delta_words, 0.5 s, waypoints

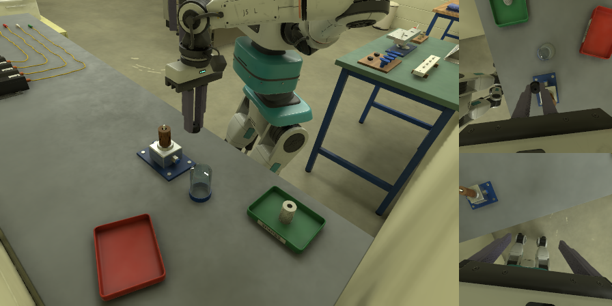R -136 314 946, 0 100 0, -36 0 93, 128. L -51 418 598, -1 100 0, -71 -1 -71, 22. Base. Camera 1417, 6 64 76, 100 -10 0

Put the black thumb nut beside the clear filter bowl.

R right 0 tipaway 0 L right 77 down 59 near 18 cw 20 tipright 1 close 10 B500500500
